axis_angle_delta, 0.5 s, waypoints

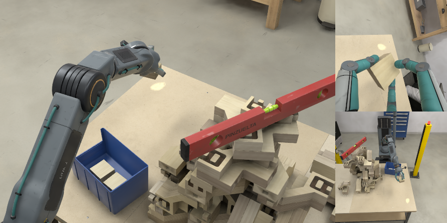R 840 189 243, 68 33 -65, 65 -68 34, 49, tips 0 -40 147, 15 8 141, -34 22 147. Camera -162 -584 1189, 60 42 -68, 57 -82 -1

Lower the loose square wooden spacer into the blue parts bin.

position: -11.5 -0.5 1.9; rotation: 0.00 0.01 1.00 17.5; gripper: 3.4; thumb: 0.0 1.8 -0.5; index: -0.1 0.0 0.0; middle: 1.5 -2.3 -0.7
